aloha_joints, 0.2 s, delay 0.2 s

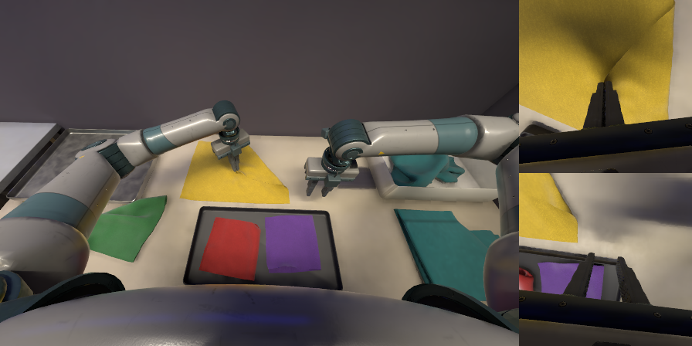R joints 79 45 -95 135 -108 87 -88, 433 -180 111, 5 0 -100, -1 -100 0, 40. L joints 60 28 -72 101 64 -97 104, 576 115 42, 0 0 -100, 59 -81 0, 2. Torso joints 747. Base. Camera 128 2 661, 56 2 -83, 3 -100 0
[1.045, 0.490, -1.257, 1.767, 1.121, -1.699, 1.808, 0.01, 1.383, 0.778, -1.659, 2.363, -1.880, 1.513, -1.530, 0.32, 0.747, 0.000, 0.000, 0.000]

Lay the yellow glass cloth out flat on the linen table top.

[1.053, 0.487, -1.249, 1.769, 1.132, -1.708, 1.813, 0.03, 1.383, 0.778, -1.659, 2.363, -1.880, 1.513, -1.530, 0.32, 0.747, 0.000, 0.000, 0.000]
